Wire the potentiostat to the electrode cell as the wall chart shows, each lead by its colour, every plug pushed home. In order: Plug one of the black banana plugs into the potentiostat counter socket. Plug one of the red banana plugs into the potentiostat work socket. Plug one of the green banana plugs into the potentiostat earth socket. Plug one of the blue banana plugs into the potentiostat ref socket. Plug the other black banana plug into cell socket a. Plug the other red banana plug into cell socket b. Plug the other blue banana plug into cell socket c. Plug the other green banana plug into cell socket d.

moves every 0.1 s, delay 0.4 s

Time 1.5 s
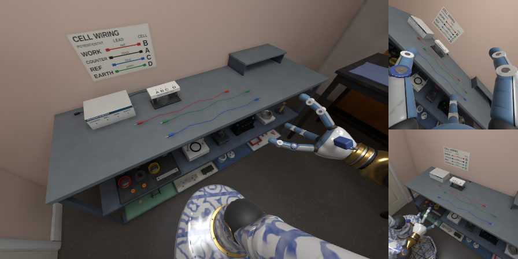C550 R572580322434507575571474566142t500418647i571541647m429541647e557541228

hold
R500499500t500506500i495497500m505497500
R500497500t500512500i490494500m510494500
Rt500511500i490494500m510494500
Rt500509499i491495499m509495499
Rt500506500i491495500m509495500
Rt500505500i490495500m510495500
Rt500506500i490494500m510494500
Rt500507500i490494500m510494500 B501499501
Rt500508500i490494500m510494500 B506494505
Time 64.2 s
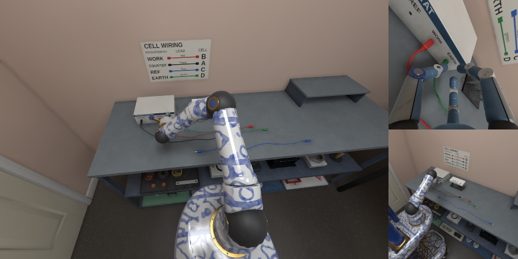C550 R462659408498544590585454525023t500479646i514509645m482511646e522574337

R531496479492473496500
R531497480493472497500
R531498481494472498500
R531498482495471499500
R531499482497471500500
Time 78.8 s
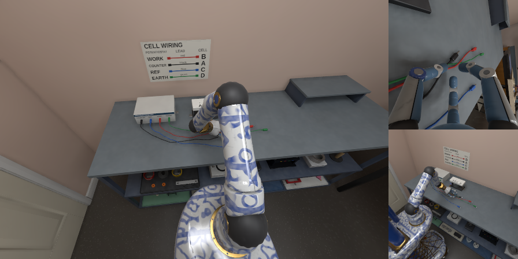C550 R548668393572557540567458439025t500479647i518510646m482510647e525564331

R504498502500500501500
R510497506499500502500
R518497512498500505500
R523498517497499507500
R525501518498499506500
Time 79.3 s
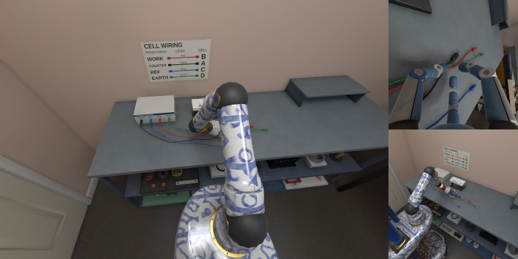C550 R548668393572557540567458439025t500479647i518510646m482510647e525564331

R524506517499499505500
R516509511
R508509505
R502507502
R501505502
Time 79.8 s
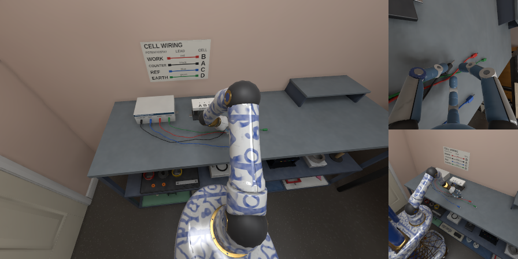C550 R559668400566564538571461441025t500479647i518510646m482510647e533563331

R500503503
R499501505
R499500509
R499500513
R500500514
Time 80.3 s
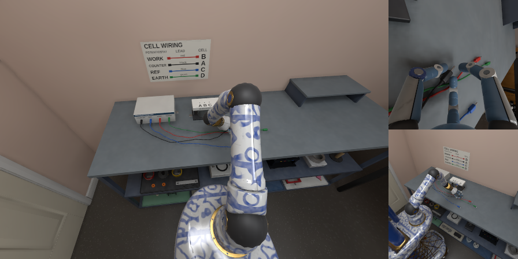C550 R562672403565566538572462442025t500479647i518510646m482511647e535566333

R500500512
R499499504501497497500
R498499496503493494500
R497501493504492493500
R498504494503494494500
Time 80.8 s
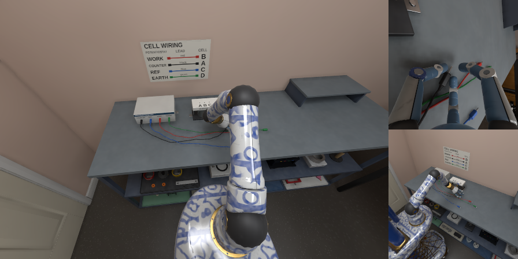C550 R562673408565566538572462442025t500479647i518510646m482511647e536569335

R498505497
R500504499501499499500
R500502499
hold
hold
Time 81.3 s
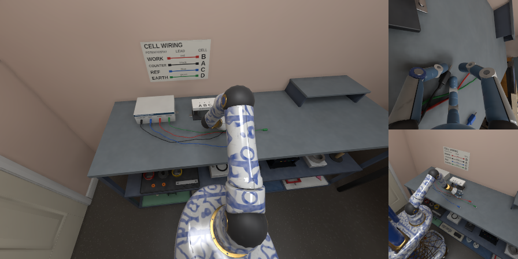C550 R561673407567558547574458447025t500479647i518510646m482511647e532569335

Rt500499500
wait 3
R498500497500498500500
R495500494500495499500t500499501
R494500493499495499500
R495500495499496500500
R497501497
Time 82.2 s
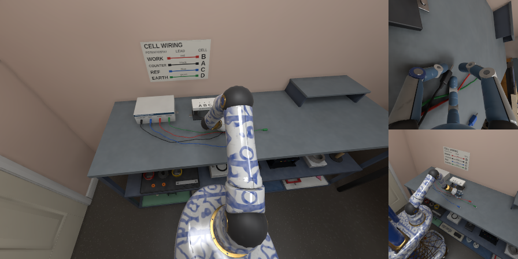C550 R561674407567557548574458447025t500479646i518510646m482511647e532570336

R499501499500499500500
hold
Rt500498500m499500500
hold
Rt500497501
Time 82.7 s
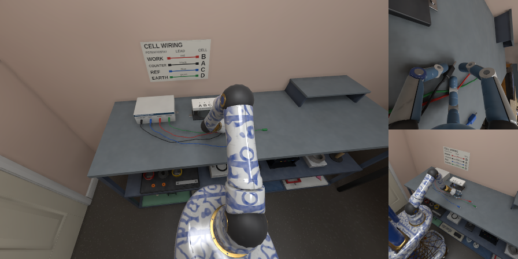C550 R558674405564557552577457453025t500480647i518510646m482511647e531568334

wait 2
R499501499500501500500t500504500i496497500m504497500
R499502499500502500500t500509500i491495500m508495500
R499503500500502500500t500504499i495497498m505497498
Rt500509496i488493494m512492494
R501501500t500514493i483490489m518488488
R501501500t500513494i487492492m515489491
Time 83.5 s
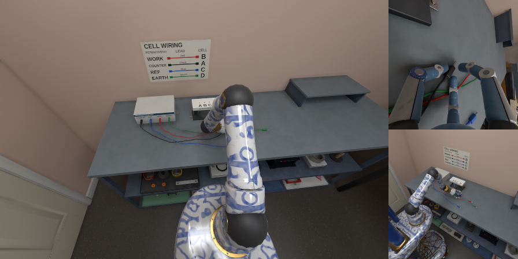C550 R558674404564557552577457453024t500480646i517510646m483510647e531568334

R501501500t500507498i498499500m507492496
Rt500508497i496498499m510491495
Rt500509495i495497497m512490492
R501499500t500511494i492495495m515488490
R500492500t500513493i490494493m517487488
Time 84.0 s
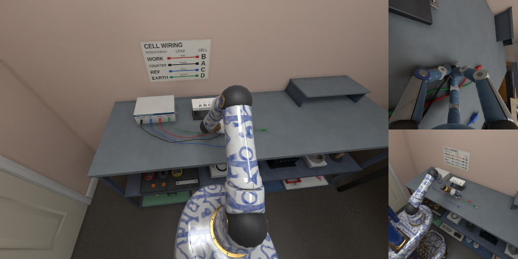C550 R558675404565557551576457451005t500488645i505503642m490509645e530569335

R499483501500501502500t500514493i490493493m517486488e506488492
R498473502503502509500
R496468504506504517500
R494468505507506522500t500515492i490494493m518486487
R492470506507508525500
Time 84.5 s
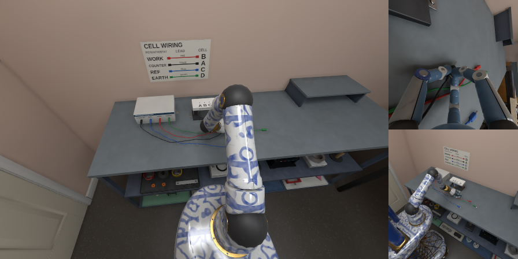C550 R558673404565557551576457451004t500488645i504502642m490509646e530568334

R492474507506509526500
R491476508505509526500
R490478508504509525500
R489480508503510525500
R489482509501511526500
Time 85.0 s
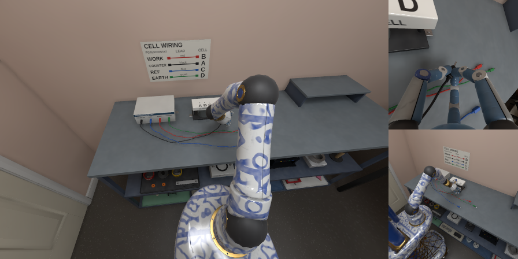C550 R554658406548571552579491440003t500488646i503502642m490509646e538554323

R488483510500511526500
R487484511499511525500
R487485510498512525500
R486486511497512525500
R486486511495512525500
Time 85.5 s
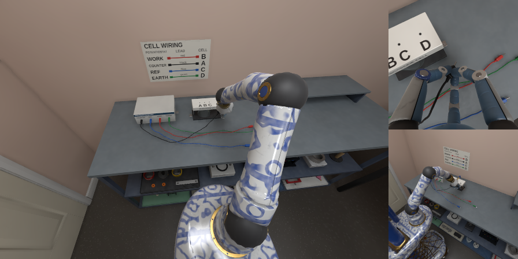C550 R548647411521583551561529427003t500488646i503502642m490509646e547548315

R485488512494512525500e530521509
R483489513493512525500e531528513
R483490514491512524500e527532516
R481491515490512523500e521536519
R477492517489512522500e512538523
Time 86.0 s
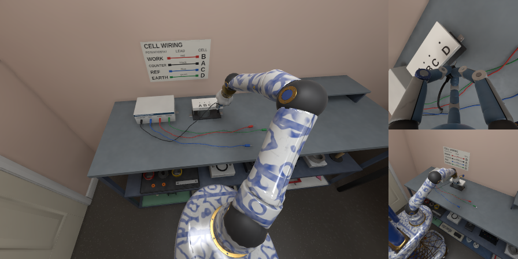C550 R540639416493589545526545415003t500488646i503502642m490509646e561553315

R474494520489511521500e503540526
R469499524492508515500e489537529
R467504525495505508500
R472506520498502504500
R481506513
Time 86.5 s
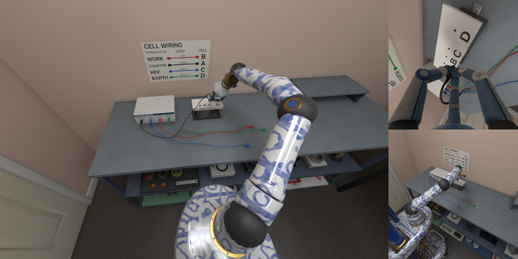C550 R528635425465587535488533406003t500488646i503502642m490509646e572570324

R492503506
hold
R500500500
hold
hold
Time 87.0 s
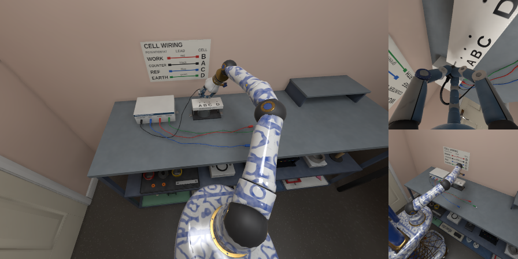C550 R515637435457584532479525405003t500488646i503502642m490509646e563584336

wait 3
R499503499496501494500
R497507498493502488500
R495508498493503487500
R497507498493503488500
R499506498
R498506499499500497500
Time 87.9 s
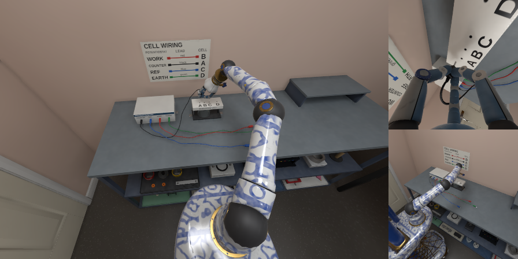C550 R515637435460586531479524405003t500488646i503502642m490509646e560584337

R497506499
R495506499
R497507500
R500509500i490496494m518485487
R501511500499500500500
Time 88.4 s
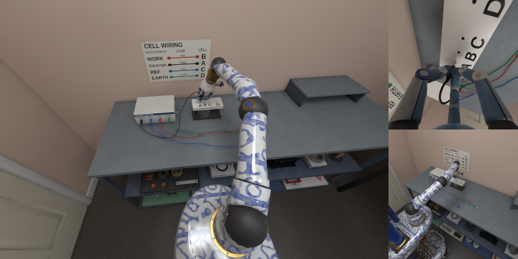C550 R514641434474594524479518404003t500488646i503502642m490509646e550584340

R501512501i492496496
R501512501i492495494m519487487
hold
hold
hold
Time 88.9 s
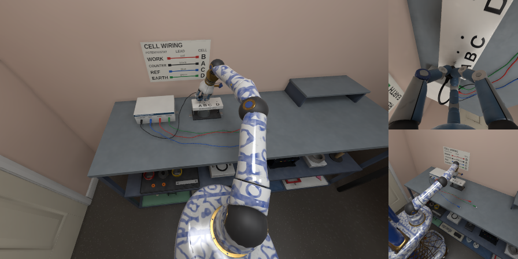C550 R513642434475594524479519404003t500488646i502501640m489509646e550584341

hold
R500503501
R500497500
R500494500
R500491499
R500492499
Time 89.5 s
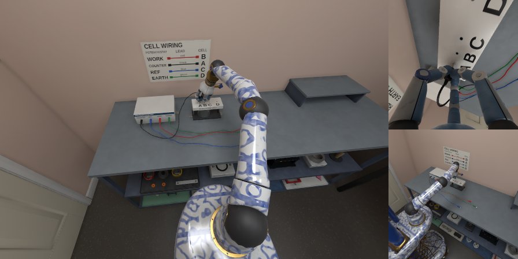C550 R513643434475594524478519404002t500489645i500501639m490510646e550585341

R500495500
hold
hold
Ri492495495m517485488
hold
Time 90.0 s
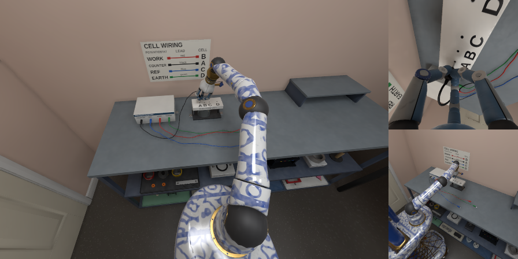C550 R514640433475594524478518404002t500489645i501501640m491510646e550583340

hold
hold
hold
R502503501499499503500
R504506501498498506500
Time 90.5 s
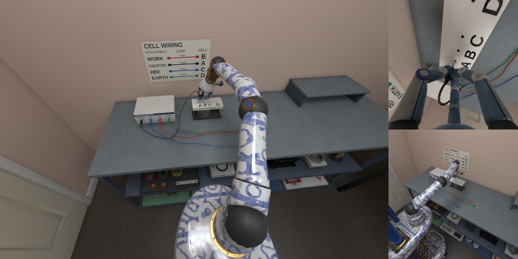C550 R514640433475594524479518404002t500489645i501501640m491510646e550583340

R503506501
R500505500500500502500
R497505500
R497506500
R498505500
hold
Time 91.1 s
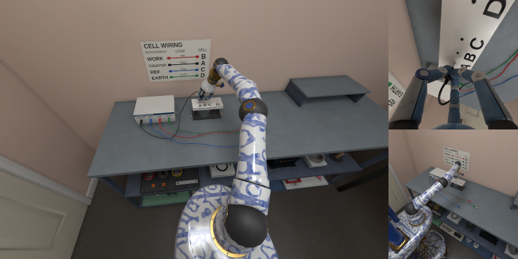C550 R514642434470593521479515403002t500489645i501501640m490510646e551586341

R500501500
Rt500514493i492495494m517485488
hold
hold
hold
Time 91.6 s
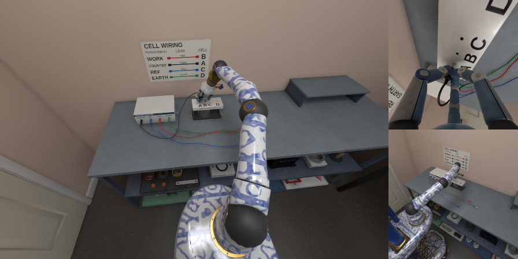C550 R513644434469593522479516403002t500488645i500501640m490510646e551587341

R501503500
R501505500
R501507500
R501508500
hold
hold
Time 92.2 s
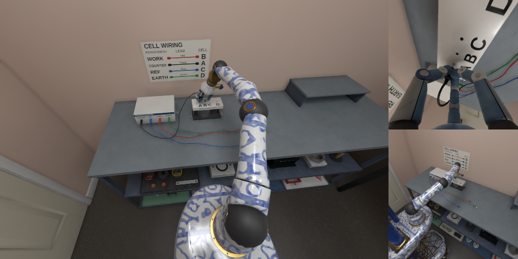C550 R513644434469593522479516403002t500488646i500501640m490510646e552587341

hold
hold
hold
R499503501t500518489i487492489m522482483
Rt500520488i486491488m523481481
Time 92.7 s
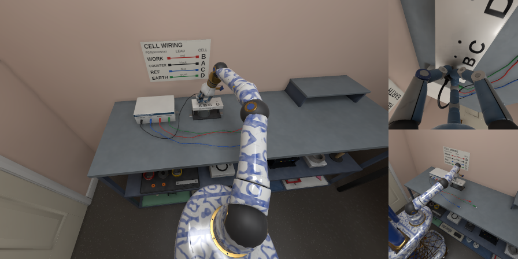C550 R514646434469592522479516404002t500488646i500501640m490510646e552588341

R499504501
R499505501
R498508501
R497511502
R497513502
R497515502i488492491m525482481
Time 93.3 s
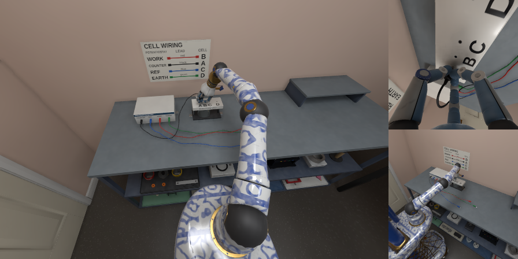C550 R514646434469592522479516404001t500489646i500501639m490509646e552588342

hold
hold
R497511502
hold
hold
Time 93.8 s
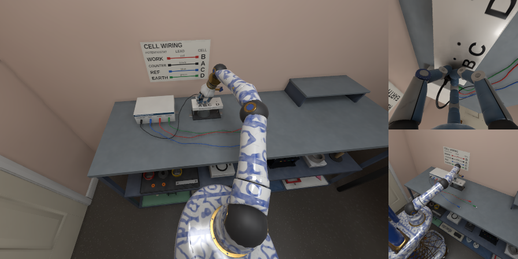C550 R513648434469592522479516404001t500489645i500501639m490509646e552589342

R497505501t500508496i500499501m509491494
R498503501t500497501i509505506m496499502
R499502500t500491501i516509507m490502502
R499501500t500491501i518510507m487500502
R500500500t500493501m485501503
R501499498i511507504m486499502
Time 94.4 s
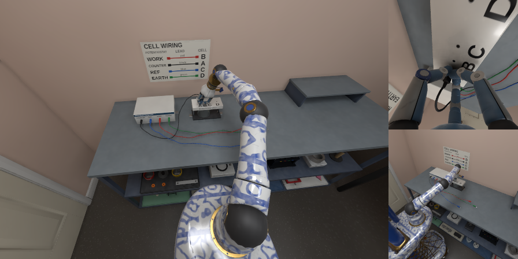C550 R514649434469592522479516404000t500490645i499500638m496510644e552589342

R507498494i511507504m494499500
R515496488500499499500i512508504m499500500
R527493480501497496500i511507504m502500500
R537491474502495492500i509506504
R540492473504492485500i506504503
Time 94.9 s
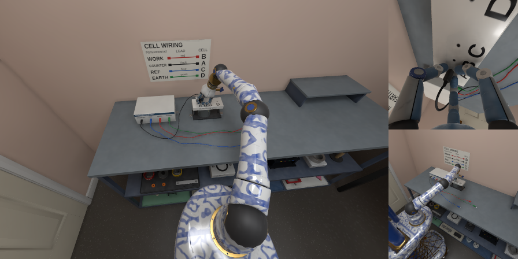C550 R514649434469593522479516403018t500480646i511505643m484511646e553588341

R537495477505489479500i498498500
R534497481504487476500i495496498
R533498483502486474500
R532499485501486473500i497498499
R529499486499486473500
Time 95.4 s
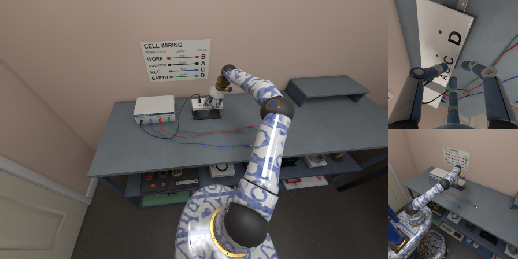C550 R529645423479595523488521403031t500479647i524514649m481511647e565576331

R528500487498486474500i499500500
R528502488497487474500
R528503489495487473500
R529505489493488473500
R530508489492489473500
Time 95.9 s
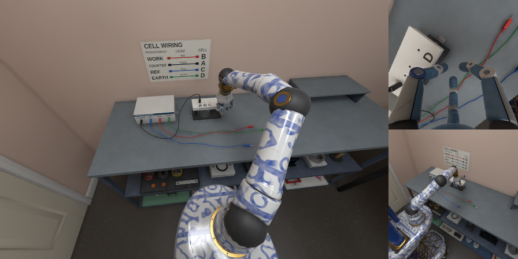C550 R546644414514595526520523405027t500479647i519511647m481511647e563564324

R531511488491490473500
R531518488490490473500
R530525489490492475500
R525534491491494480500
R520541493492496485500
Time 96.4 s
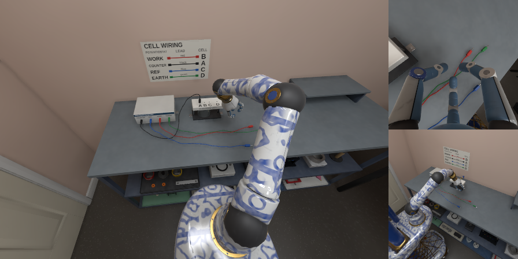C550 R565646407554580525549494413026t500479647i518511647m481511647e557560324

R511536496496498491500
R504526498e501519512
R501513499
hold
R499501500
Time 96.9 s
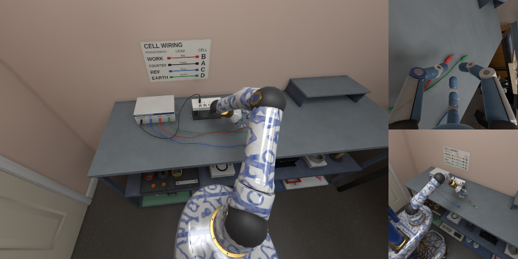C550 R580660401579558521550459424026t500479647i518511647m481511647e553570332

R499500500
hold
hold
R504500501
R508502503
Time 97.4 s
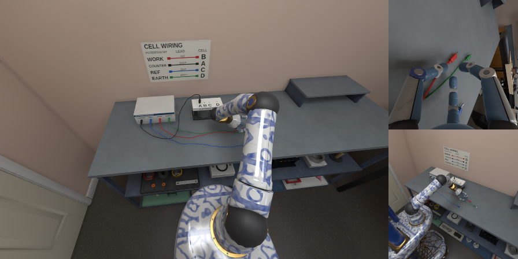C550 R581668401580556521549457424026t500479647i518511647m481511647e553575336

R515504505500501500500
R521506507
R523509507500501500500
R521511506
R514510504
R508508502
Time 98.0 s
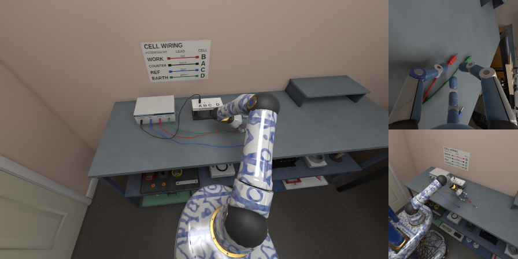C550 R583669401580556521549457424026t500479647i518511647m481511647e554577336

R502504501
R500502500
hold
hold
hold
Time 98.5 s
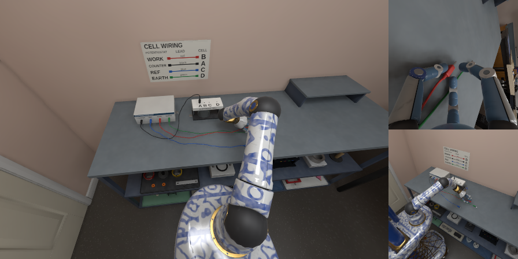C550 R594674404581556519548457424026t500479647i518511647m481511647e558581337

R499501500500501500500t500505500i495497500m505497500
R499501501500502500500i491495500m509495500
R499502501t500505500i495497500m504497500
R500502500500501500500t500505500i494497500m505497500
R500502499t500503499i496497498m504497498
Rt500508496i489493493m512492493
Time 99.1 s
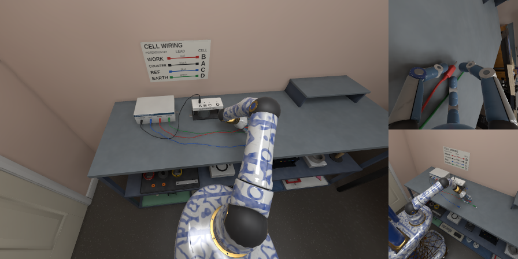C550 R594674404581556519548457424026t500480647i518511647m482511647e558582337

Rt500513492i483490488m518488487
Rt500514492i484491489m519486487
Ri488493492
R500499500m517486488
R499491501
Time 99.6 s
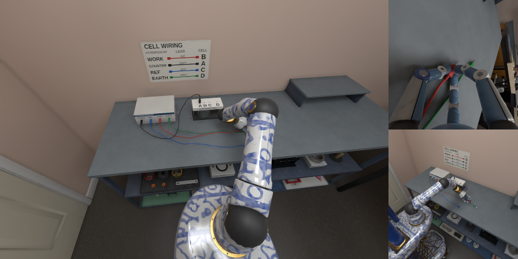C550 R593675405581556518547457423008t500486646i508504645m489509647e557583338

R497480501500500502500i489494492m517485487
R492468503504501508500
R486461505508503514500
R480462507511504519500
R476467508512505522500e514474476
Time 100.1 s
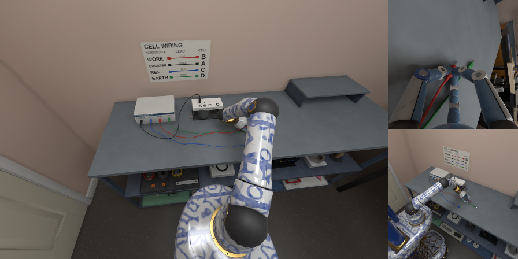C550 R593675404581556518546457423004t500487645i504502642m490509646e557582338

R474471509511506525500i491495494m516484488
R473475509511507526500
R474478510510508526500
R474481510508509526500
R474484510507509527500
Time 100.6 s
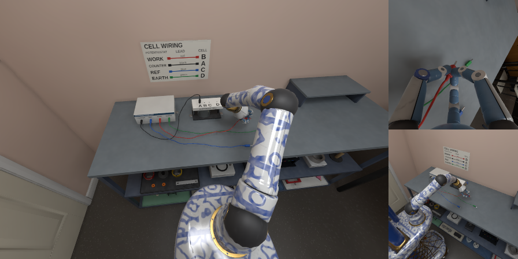C550 R585656407565572524550482415003t500487645i503501642m490508646e561567328

R474485510506509527500
R474486510504510528500m516483487
R474487511502510527500
R473488512501510527500
R470490512500510527500
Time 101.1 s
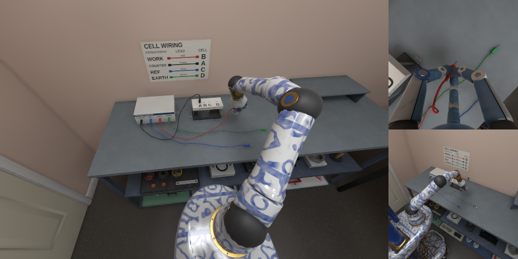C550 R569646413531590531537519409003t500487645i503501642m490508646e568562319

R469491513498510527500
R467492514497509527500
R463494516496509526500
R459495518496508523500e499530520
R456499521497505515500i493496495m516482487e488528524
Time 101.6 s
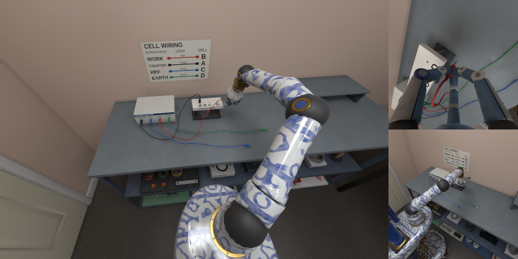C550 R554640419492594534506534406003t500487646i502501642m489507646e575568320

R456504523498502508500
R465506518
R479506512
R492503506t499512494i496498498m513484489
Rt499510495i499500500m511486491
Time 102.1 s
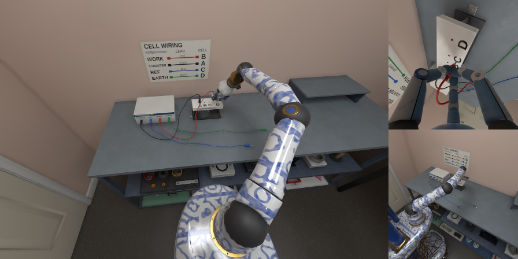C550 R532637428460586532479525405003t500487646i502501642m489507646e574581329

hold
Rm511485491
Rt499511494
hold
hold
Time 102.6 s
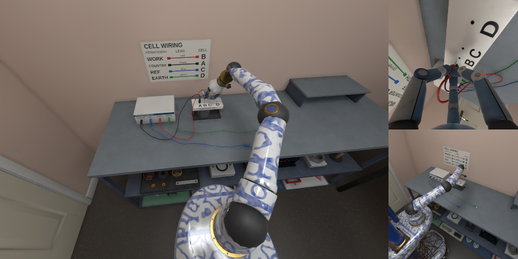C550 R522639434457585531478524405004t500486646i503501642m489507646e566586336

hold
hold
R501503499501501500500
R502506498501502500500t499511494i500501500
R502506498
R500505499500501500500
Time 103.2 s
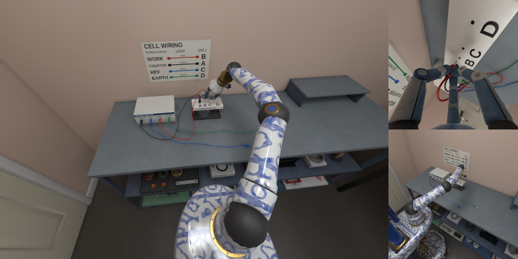C550 R522639434457585532478524405004t500486646i503501642m489507646e566586336

R497506500
R496506500
R498507500
R500507500
R502506500
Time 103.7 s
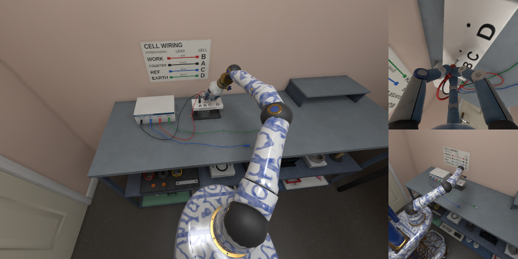C550 R522641434458584533477525406004t500486646i503501642m489507646e568586335

R501507500t499513493i498498498m513485489
Rt499514492i496496497m515484487
Rt499516492i494495496m516483486
Rt499515492
Rt499514493i495496497
